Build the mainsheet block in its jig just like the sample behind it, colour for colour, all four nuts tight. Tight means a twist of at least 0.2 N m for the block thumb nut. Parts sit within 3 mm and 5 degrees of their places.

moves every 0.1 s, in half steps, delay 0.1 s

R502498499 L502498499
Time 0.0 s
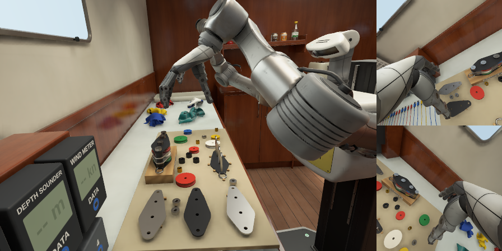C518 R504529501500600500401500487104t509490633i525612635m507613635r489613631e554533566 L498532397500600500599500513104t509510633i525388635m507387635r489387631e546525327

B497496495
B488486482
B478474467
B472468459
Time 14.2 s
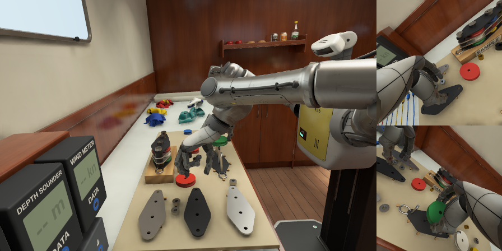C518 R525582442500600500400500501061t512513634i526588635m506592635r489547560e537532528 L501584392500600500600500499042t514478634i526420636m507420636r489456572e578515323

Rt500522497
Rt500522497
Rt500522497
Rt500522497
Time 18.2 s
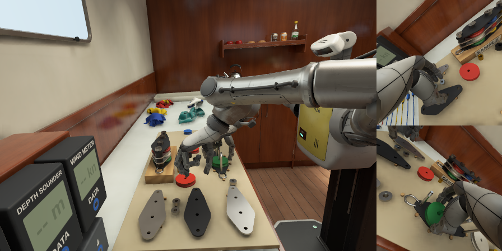C518 R525600442500600500400500500064t512511634i527589635m507593635r489547560e535542527 L501584392500600500600500499042t514478634i526420636m507420636r489456572e578515323

R503460582t499495500i499507500m500505500r500498506e526488583 L503502540
R501478601i499506500m500503500r500497507 L502506570
R497486608r500498507 L503512595e439482565
R493486607m500499500r500499505 L503514609e430480580
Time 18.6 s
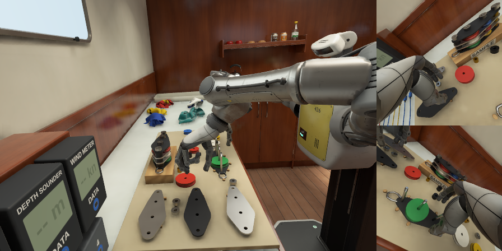C518 R525591457500600499400500500074t511506634i526595635m507598635r489545566e540538544 L501585399500600500600500499042t514478634i526420636m507420636r489456572e573513328

R488486605 L505512610e431486586
R482486603m500499500 L505514610e433492591
R474486601r500500501 L505514610e439496594
R467484599 L503514609e443498600
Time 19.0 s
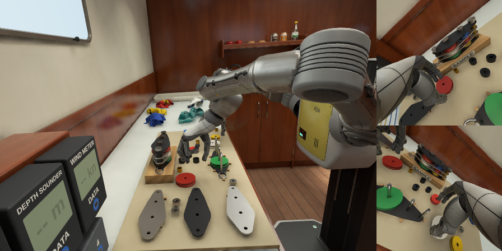C518 R522588480500600500400500500074t511506634i526596635m507597635r489543571e553537567 L501588423500600500600500499042t514478634i526420636m507420636r489456572e559510346

R461486597 L504512607
R458486594 L504512597
R454486591 L503510574
R456488577 L503506547
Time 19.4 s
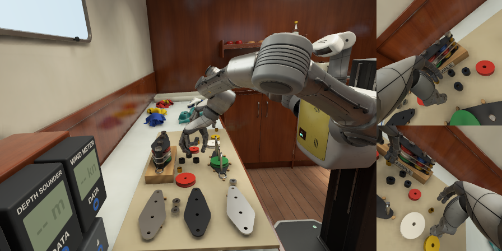C518 R514586501500600500400500500074t511506634i526596635m507597635r489543571e569538583 L502592446501600499600499499042t514478634i526420636m507420636r489456572e548509366

R466490559 L503502518
R480492538 L502498501
R494494515
hold
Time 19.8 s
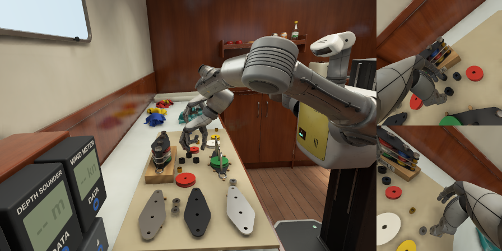C518 R506584515500600499400500500074t511506634i526596635m507597635r489543571e577539589 L502592452500600500600500499042t514478634i526420636m507420636r489456572e546510372

hold
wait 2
R502498494 L501498496
R502498492
hold
